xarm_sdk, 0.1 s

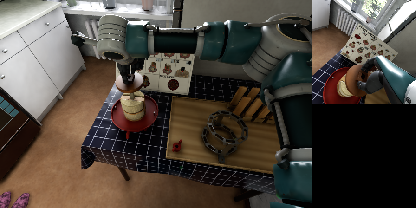R 549 117 257, 3 8 -100, 99 -13 2, 32, tips 15 24 124, 23 70 125, 6 70 125, -10 43 56, -22 42 52. Base. Camera 132 1 598, 65 2 -76, 4 -100 0
arm.set_servo_cartesian([549.4, 116.7, 256.7, 178.8, -4.8, 82.6])
arm.set_gripper_position(279)
arm.move_thumb(14.9, 23.6, 124.5)
arm.move_index(23.3, 70.0, 125.5)
arm.move_middle(6.0, 70.3, 125.2)
arm.move_ring(-9.8, 43.0, 56.3)
arm.move_little(-22.0, 41.5, 51.6)
base.move(0.0, 0.0, 0.0)

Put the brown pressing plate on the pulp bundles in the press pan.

arm.set_servo_cartesian([549.4, 116.8, 231.4, 178.8, -4.8, 82.6])
arm.set_gripper_position(147)
arm.move_thumb(17.5, 49.2, 117.2)
arm.move_index(22.0, 57.2, 122.3)
arm.move_middle(5.6, 58.8, 121.2)
arm.move_ring(-9.9, 43.2, 55.9)
arm.move_little(-21.7, 41.5, 51.7)
base.move(0.0, -0.1, 0.0)
